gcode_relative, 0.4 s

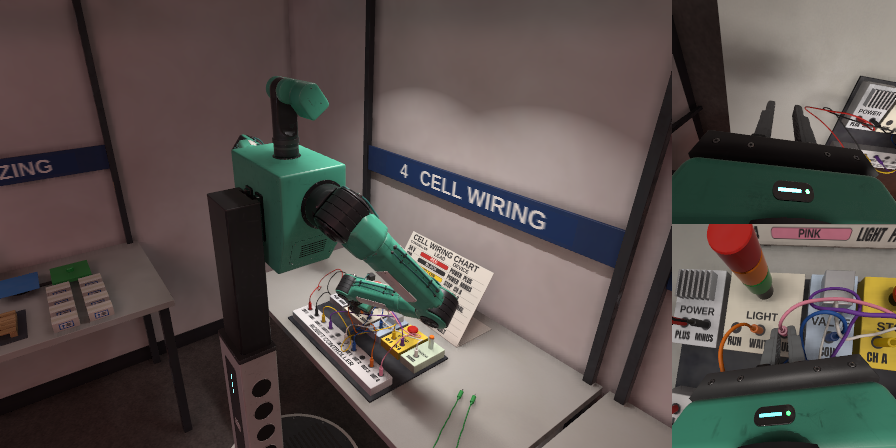R 368 11 74, 56 16 -82, 27 -96 0, 12. L 443 450 191, 0 0 -100, 0 -100 0, 27. Base. Camera -509 -1103 1089, 50 76 -42, 83 -55 -1

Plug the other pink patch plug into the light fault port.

T1 G91 G1 X-0.6 Y0.0 Z-2.5 A0.0 B0.0 C0.0 S0.0
